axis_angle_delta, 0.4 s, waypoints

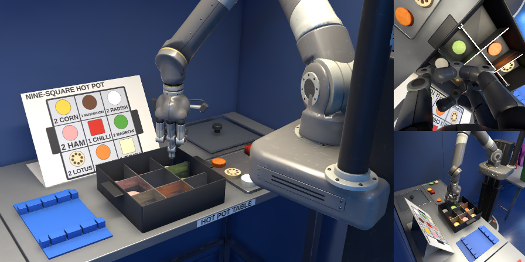R 565 -38 137, 1 -1 -100, -53 85 -1, 57, tips 0 -68 183, 30 -26 118, 0 12 190, -30 -26 118. Base. Camera -329 878 725, 61 -70 -38, -75 -67 3

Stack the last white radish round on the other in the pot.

position: -10.2 -10.0 -0.5; rotation: 0.22 0.29 -0.93 1.6; gripper: 6.2; thumb: 0.0 -0.6 -0.2; index: 0.1 0.0 0.0; middle: 0.0 0.4 0.1; ring: 0.0 0.0 0.0
base: 0.0 0.0 0.0
